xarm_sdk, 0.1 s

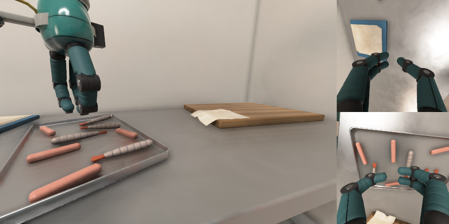R 415 38 912, 0 -1 -100, 88 48 0, 21, tips 0 -21 129, 12 18 130, -12 18 130. L 475 324 960, 31 0 -95, -95 1 -31, 17, tips 0 18 145, 12 -17 147, -12 -17 146. Base. Head -18 12. Camera 183 -29 956, 93 -30 -21, -31 -95 0
right.set_servo_cartesian([414.6, 38.4, 912.0, -179.8, 0.5, 118.6])
right.set_gripper_position(143)
right.move_thumb(0.0, -20.7, 129.2)
right.move_index(11.5, 17.6, 130.4)
right.move_middle(-11.5, 17.6, 130.4)
left.set_servo_cartesian([474.9, 324.2, 960.0, -162.0, -0.1, -90.5])
left.set_gripper_position(117)
left.move_thumb(0.0, 17.8, 145.1)
left.move_index(11.5, -16.6, 146.6)
left.move_middle(-11.5, -16.5, 146.2)
base.move(0.0, 0.0, 0.0)
head.move(-17.9, 12.0)

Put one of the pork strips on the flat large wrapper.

right.set_servo_cartesian([407.1, 66.7, 895.5, -180.2, 0.2, 117.1])
right.set_gripper_position(146)
right.move_thumb(0.0, -20.8, 129.4)
right.move_index(11.5, 18.2, 130.6)
right.move_middle(-11.5, 18.2, 130.6)
left.set_servo_cartesian([475.5, 324.4, 962.2, -161.8, -0.1, -90.5])
left.set_gripper_position(118)
left.move_thumb(0.0, 18.0, 145.0)
left.move_index(11.5, -17.7, 146.4)
left.move_middle(-11.5, -16.6, 146.3)
base.move(0.1, 0.0, 0.0)
